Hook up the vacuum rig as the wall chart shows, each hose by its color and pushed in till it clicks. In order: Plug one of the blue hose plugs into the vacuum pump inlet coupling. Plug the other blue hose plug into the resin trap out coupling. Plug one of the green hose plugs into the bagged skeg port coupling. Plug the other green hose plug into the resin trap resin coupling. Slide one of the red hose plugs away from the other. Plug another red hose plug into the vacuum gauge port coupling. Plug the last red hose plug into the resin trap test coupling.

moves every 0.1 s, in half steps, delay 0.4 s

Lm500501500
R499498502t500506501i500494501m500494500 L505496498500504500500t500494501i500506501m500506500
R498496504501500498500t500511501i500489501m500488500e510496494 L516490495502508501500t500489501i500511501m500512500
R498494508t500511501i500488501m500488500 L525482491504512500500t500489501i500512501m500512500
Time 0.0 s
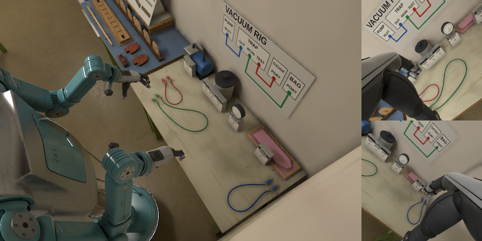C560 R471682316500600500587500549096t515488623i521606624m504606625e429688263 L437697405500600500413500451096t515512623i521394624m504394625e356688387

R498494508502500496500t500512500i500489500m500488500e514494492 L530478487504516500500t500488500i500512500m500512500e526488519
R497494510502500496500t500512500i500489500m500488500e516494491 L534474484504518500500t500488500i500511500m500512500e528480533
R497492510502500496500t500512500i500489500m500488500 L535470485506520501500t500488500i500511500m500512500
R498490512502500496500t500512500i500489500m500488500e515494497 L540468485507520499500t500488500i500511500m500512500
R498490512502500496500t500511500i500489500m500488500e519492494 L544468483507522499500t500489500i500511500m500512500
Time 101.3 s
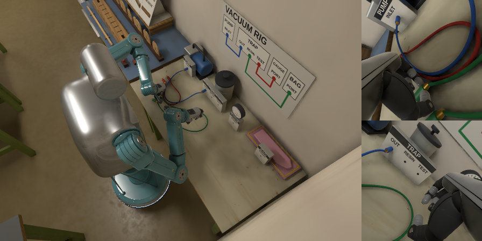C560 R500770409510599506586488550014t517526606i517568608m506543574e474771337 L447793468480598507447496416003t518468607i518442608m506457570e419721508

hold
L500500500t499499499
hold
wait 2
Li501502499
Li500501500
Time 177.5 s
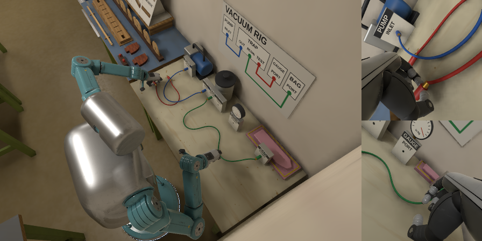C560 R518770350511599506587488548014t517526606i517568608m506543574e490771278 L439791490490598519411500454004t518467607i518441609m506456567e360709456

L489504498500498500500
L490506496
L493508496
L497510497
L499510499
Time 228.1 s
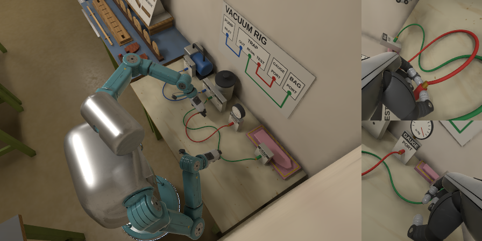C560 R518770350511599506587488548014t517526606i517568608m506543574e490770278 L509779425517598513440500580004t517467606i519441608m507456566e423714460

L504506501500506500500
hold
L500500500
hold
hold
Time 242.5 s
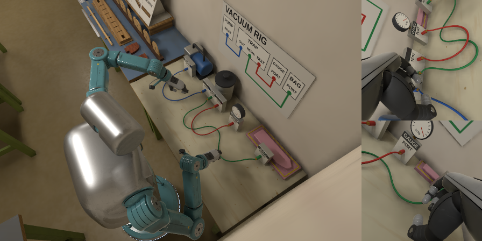C560 R518770350511599506587488548014t517526606i517568608m506543574e490770278 L479758449506598520405500530014t517474606i517432608m507457574e385704465

L462496524500478500500
L463496523501480501500
L466496523501482501500
L469498523500484500500
L473500518499486501500
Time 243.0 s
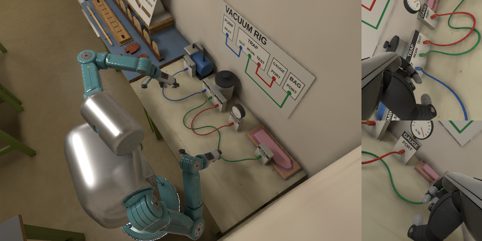C560 R518770350511599506587488548014t517526606i517568608m506543574e490770278 L466756455502598520400500509014t517474606i517432608m507457574e371705461

L477500514499488501500
L485498508
hold
L500500500
hold
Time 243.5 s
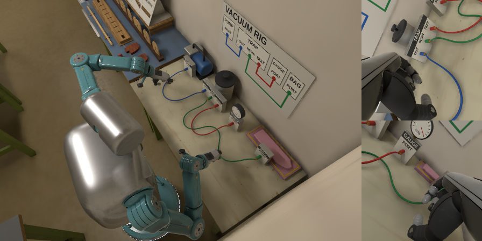C560 R518770350511599506587488548014t517526606i517568608m506543574e490770278 L457756461499598520400500494014t517474606i517432608m507457574e362705457

hold
hold
hold
hold
hold
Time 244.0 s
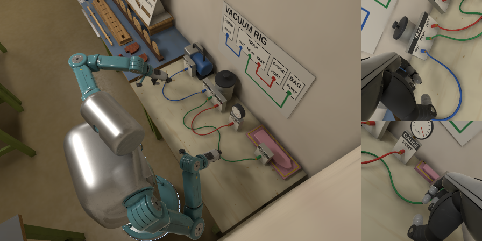C560 R518770350511599506587488548014t517526606i517568608m506543574e490770278 L456755462498598520400500492014t517474606i517432608m507457574e361705456

hold
hold
hold
hold
hold
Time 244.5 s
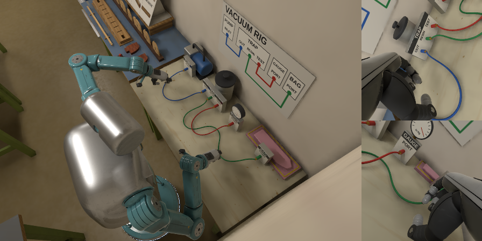C560 R518770350511599506587488548014t517526606i517568608m506543574e490770278 L456755462498598520400500493014t517474606i517432608m507457574e361705456

done
